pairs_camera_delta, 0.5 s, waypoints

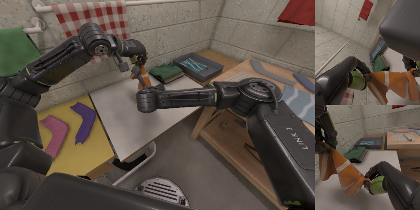R -33 -62 547, -41 5 91, 81 -43 39, 0, tips 15 44 122, 21 58 125, 4 58 124, -12 59 121, -27 56 109. L -81 -197 504, 2 19 98, -79 60 -11, 0, tips 17 -43 122, 22 -58 125, 5 -59 124, -13 -54 121, -28 -55 110. Base. Head 12 48. Camera 502, 0 -67 -74

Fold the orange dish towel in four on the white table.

R: position x=+0 y=+0 z=+0 grip=+14 thumb thumb_x=+0 thumb_y=-12 thumb_z=+3 index index_x=+0 index_y=+3 index_z=+0 middle middle_x=+0 middle_y=+4 middle_z=+1 ring ring_x=+0 ring_y=+4 ring_z=+1 little little_x=+0 little_y=+8 little_z=+0 | L: position x=+0 y=+0 z=+0 grip=-1 thumb thumb_x=+1 thumb_y=-15 thumb_z=-6 index index_x=-2 index_y=+12 index_z=-4 middle middle_x=+0 middle_y=+5 middle_z=-2 ring ring_x=+0 ring_y=+0 ring_z=+0 little little_x=+0 little_y=-1 little_z=+0 | base forward=+0 left=+0 turn_left=+0.0
